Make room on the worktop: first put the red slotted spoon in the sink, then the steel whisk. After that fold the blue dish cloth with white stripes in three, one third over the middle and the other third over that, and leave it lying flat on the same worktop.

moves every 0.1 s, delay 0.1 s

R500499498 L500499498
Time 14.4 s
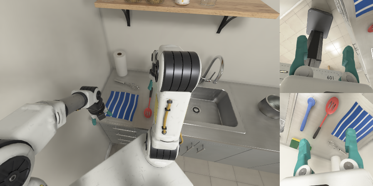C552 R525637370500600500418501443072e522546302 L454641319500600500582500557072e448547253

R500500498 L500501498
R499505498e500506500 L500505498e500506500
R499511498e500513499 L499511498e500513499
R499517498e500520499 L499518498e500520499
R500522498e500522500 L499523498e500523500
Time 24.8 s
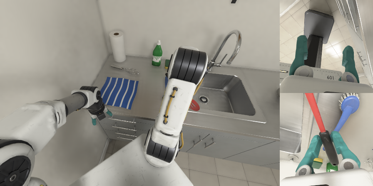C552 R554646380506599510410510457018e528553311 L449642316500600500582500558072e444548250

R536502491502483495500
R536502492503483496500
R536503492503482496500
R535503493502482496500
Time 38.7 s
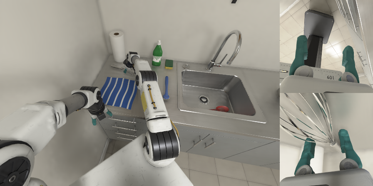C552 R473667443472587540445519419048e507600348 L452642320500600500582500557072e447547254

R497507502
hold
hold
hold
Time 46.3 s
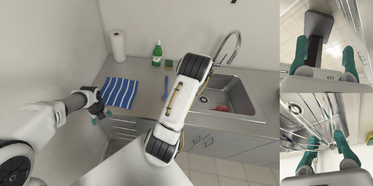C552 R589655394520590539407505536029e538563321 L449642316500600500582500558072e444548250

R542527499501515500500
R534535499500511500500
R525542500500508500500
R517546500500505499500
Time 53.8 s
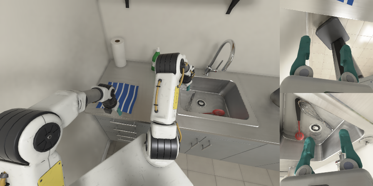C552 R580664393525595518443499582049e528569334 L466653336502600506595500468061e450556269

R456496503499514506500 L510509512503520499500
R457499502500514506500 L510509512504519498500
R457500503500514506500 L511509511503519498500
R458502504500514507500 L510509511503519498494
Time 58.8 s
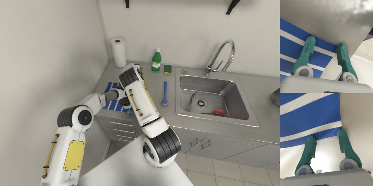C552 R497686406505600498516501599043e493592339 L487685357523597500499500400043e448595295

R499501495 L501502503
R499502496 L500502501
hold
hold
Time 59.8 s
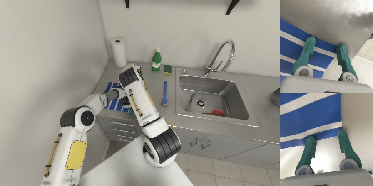C552 R495685405505600499516500599043e491590339 L486685359523597500499500400043e447596296

hold
R500501499
R500501499499500500496 L500502499500500500497
R500501498 L500502500
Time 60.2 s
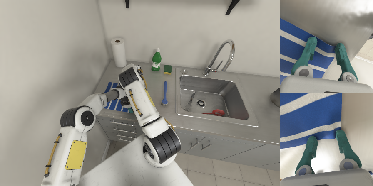C552 R495685405505600499516501599037e491590339 L486685359523597500499500400038e447596296

R500501497500500499495 L500501500500500500494
R500501496 L500501501
R500501496500500500496 L500501501500500500497
R500501495 L500501501
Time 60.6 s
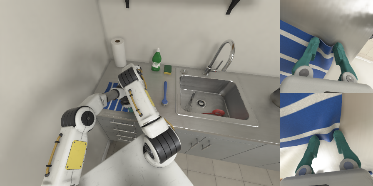C552 R495685404506600499516501599029e491590338 L486684359523597499499500400029e447597296

R501501496500500500496 L500501501500500500495
R501501496
R500501497500500500495 L500501500500500500496
R500501496 L500501500
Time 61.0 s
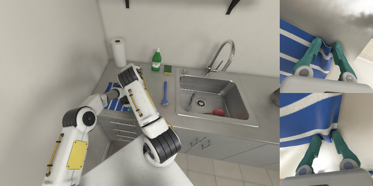C552 R497686404505600499516501599021e492590338 L488685361523597499499500400021e450599296

R500500497499500500496 L500501500500500500495
R499500497 L500501501
R499500497500500499497 L500500501501500500497
R499500496 L500501501
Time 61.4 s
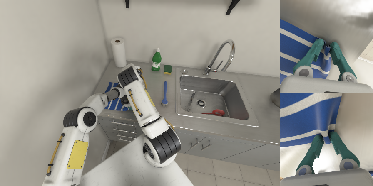C552 R497686403505600498516501599012e492590338 L488685361523597499499499400012e450600296

R500500496500500500497 L500500500500500500497
R500500496 L500500500
R500499497 L500500500
R499499497 L500500501
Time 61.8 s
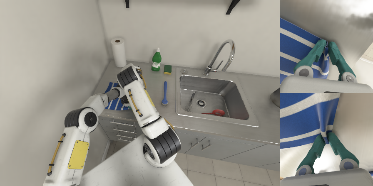C552 R497686402505600498516501599003e492589338 L488686362523597499499500400003e451601296

R499499497 L499500501
R499499496 L499500501
L499500501e507501500
Le507501500
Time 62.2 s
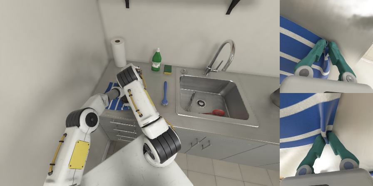C552 R496686401505600498516501599003e492588337 L488686363523597499499499400003e451602297

hold
hold
hold
hold
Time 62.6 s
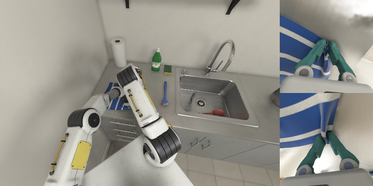C552 R496686401505600498516501599003e491588337 L488686364523597499499500400003e453602297

hold
hold
R501500498
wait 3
R500497499501500499500 L500497499501500500500
R499493499502500499500 L499494498502500499500
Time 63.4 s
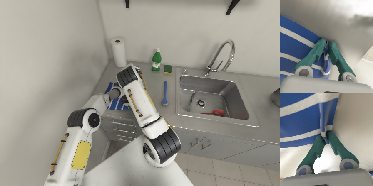C552 R497687401505600498516501599003e492588337 L488686363523597499499500400003e453602296

R498489499503500498500 L498489498503500498500
R496485499504500497500 L497485498503500497500
R495482499505500496500 L496482499504500497500
R495481500505500495500 L494481499505500497500
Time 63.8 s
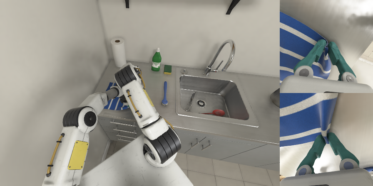C552 R496683400508600501516497599003e490585334 L487682363525597503499503400003e450597295

R493481500505500494500 L492481500505501496500
R491482500506501494500 L490481500505501496500
R488484500506501494500 L489483501504500496500
R487486501506501494500 L487484501504500496500
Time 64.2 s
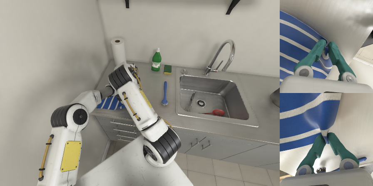C552 R494676401515599509516489598003e485582330 L484675364530595509499510400003e445590294

R486487501505501494500 L486487501504500495500
R485488501505501495500 L484488501504501495500
R483490502506501495500 L483491501504501496500
R482491502506500495500 L483492501504501496500
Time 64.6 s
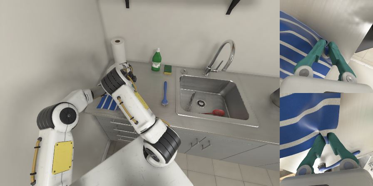C552 R488671402522596516516481597003e480581325 L479670365535592514499515401003e439586291

R482492502505500495500 L483493501504500496500
R482492501505501495500 L482494502504500496500
R483495501505501496500 L483496502503501497500
R484497501505501496500 L484497502503501497500
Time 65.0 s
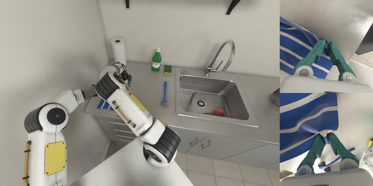C552 R482668403529593522515473595003e475584321 L472668366540590519499521402003e432584289

R488498500 L488497501
R491498500502500498500 L491498500501500498500
L495498499501500499500
R499499499 L498499499
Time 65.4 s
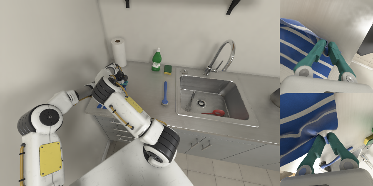C552 R477668404533591526515468593003e472586319 L467667367543588521499523403003e428585288

R500499498501500500500
hold
hold
hold
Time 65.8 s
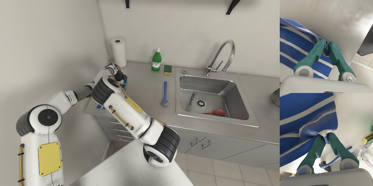C552 R476667404533590527515467593003e472587319 L467667367543588521499524403003e427585288

hold
R500499499
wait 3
R498500499 L498500499
R496501499502501499500 L496501499501500499500
R493503499503501498500 L493502499501500498500
R490504500504501497500 L491504500502500498500
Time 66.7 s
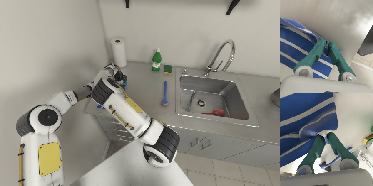C552 R475668404533590527515466593003e471588319 L466667367544587522499524403003e427586288

R490506500504501497500 L490506500502501497500
R490507501504501497500 L490507501502501497500
R490509501504501497500 L489508501502501497500
R491509501503501497500 L490509500502501497500
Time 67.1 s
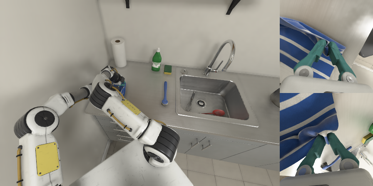C552 R472671405537587531515461591003e469592318 L462670368547585523499526404003e423589288

R492510500503501497500 L491510500501501497500
R493510500502501497500 L493510500501501497500
R493510500502501497500 L494511499
R494510499 L495510499501500498500
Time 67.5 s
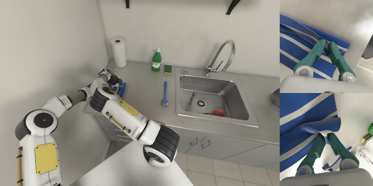C552 R468675406542584534515457589003e467599318 L459674368551583524499528404003e420593288

R496508499501500499500 L497507499501500498500
R498505499500500499500 L498505499
R499502499 L499503499
hold
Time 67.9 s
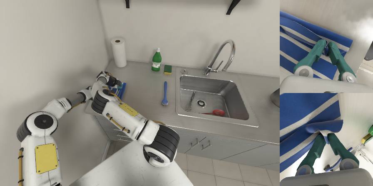C552 R466678406544583534514456588003e467603319 L457678368553581524500529404003e418597288

hold
hold
R502497498 L501497498
R504496498 L503495498
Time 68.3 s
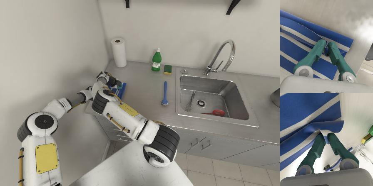C552 R466679406544583534514456589003e467604319 L457678368553581524500529404003e418597288

R506494498 L505493498
R508493497 L507493498
R510492497 L509493497
R512493496 L511493497499500500500
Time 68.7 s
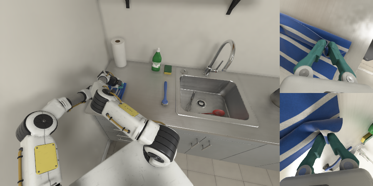C552 R469677405544583534514456589003e467602318 L459676368553581524500529404003e419596288

R513495496499500500500 L512495497
R513497496 L512497498499500500500
R512501497498501500500 L512501497499501500500
R510504498 L510504497498500500500
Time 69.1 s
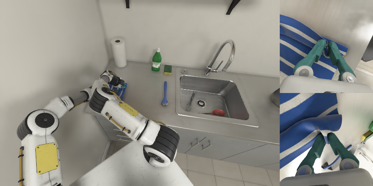C552 R473676405544583533514457589003e467598317 L464675367553582523499528404003e421594288

R507507498498500500500 L506508498498500500500
R503509498499500500500 L502509499498500500500
R498509500499501498500 L496509499497501499500
R494507500499502497500 L492508500497501498500
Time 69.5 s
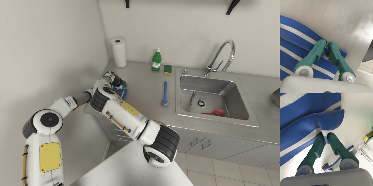C552 R475679404544584531515459590003e467598318 L466678367553582520499525403003e422596290

R491504500499502497500e503513508 L490505500498500498500
R491503500500501497500e506507510 L490503500498500498500
R495502499500501498500e511498514 L492501500
R497499499501500499500e514491515 L494501500499500499500
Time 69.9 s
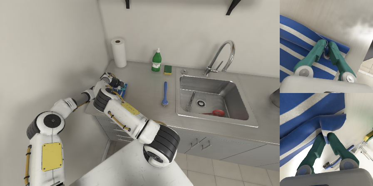C552 R472682405549582529515459590003e468603321 L462681368555581517499521402003e422601290

R497496500e511491511
R498497500 L499499499
hold
hold
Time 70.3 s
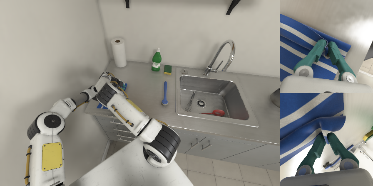C552 R471681405549582530515458590003e472600325 L461681368556581517499521402003e421602290

hold
R500499498500500500507 L500499499500500500508
hold
hold
hold
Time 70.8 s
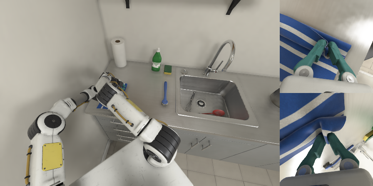C552 R471681405549582530515459590005e472600325 L461681368556581517499520402008e421602290

hold
hold
R501498500500500501511 L500498497500500500510
R501498502500499502500 L500498496
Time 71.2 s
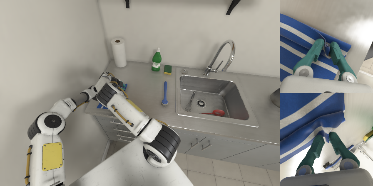C552 R471681405549582530515459590014e472600325 L461681368556581517499520402015e422602290

R501497503501498504510 L500498495500500500510
R501497503501498505500 L499498494
R501496504501498505500 L499498493
R501497504501498505500 L499498494
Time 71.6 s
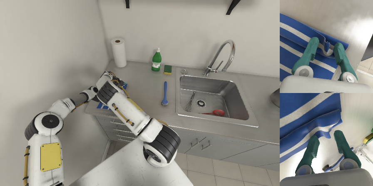C552 R472681407544584531515459590031e473598325 L460680366556581516499520402031e420601290

R500497503501498504500 L499499495
R498499501500498503500 L497499497499500502500
R495499501499498503500 L495499498497500505500
R493499501499498504500 L493499499496500507500
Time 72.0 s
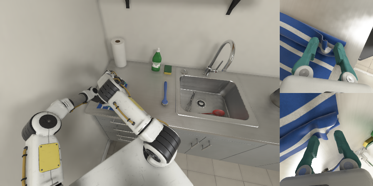C552 R471680408539586533515459590031e474596326 L459680365555582516499519402031e420599289

R491499501498498505500 L491500500496500509500
R488499501498498507500 L489500500496501511500
R486499502498497508500 L487500500497501512500
R486499502498497508500 L486500500498500512500
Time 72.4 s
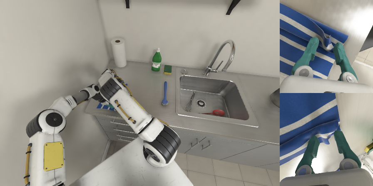C552 R467680409531590531515463592031e476595327 L455681365544589510496513401031e424597291

R485498502497497509500 L485499500500500512500
R484497502497497510500 L484498500500501513500
R483497502498497510500 L484497501501502513500
R483497502498497510500 L484496501501502512500
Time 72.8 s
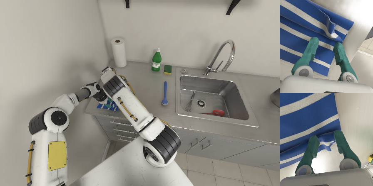C552 R461680411519594529515468594031e479595330 L449680366528595510494512401031e428595291

R483494502499497510500 L484494500501502511500
R484491501500497509500 L484491500502501510500
R485488500501497507500 L487487500502501509500
R488485499501498506500 L488483500502501507500
